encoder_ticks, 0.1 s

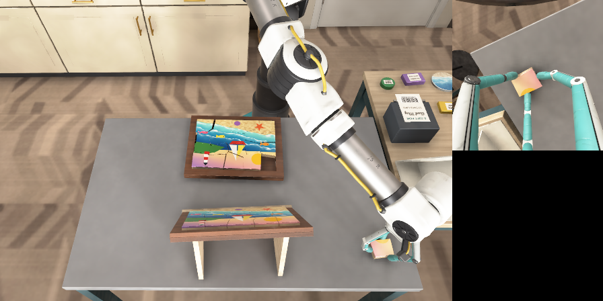R joints 76 18 -98 27 -86 72 5, 718 -202 838, 0 0 -100, -100 -8 0, 45, tips 0 -29 199, 24 14 199, -26 15 200. Torso joints 448. Base. Camera 767 -687 1734, -48 29 -83, 53 85 -2
2910,2250,938,2354,1073,2868,2100,45,0,-29,199,24,14,199,-26,15,200,448,0,0,2048

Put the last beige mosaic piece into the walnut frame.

2916,2256,937,2369,1072,2872,2108,30,0,-24,198,20,11,198,-19,8,198,448,0,0,2048
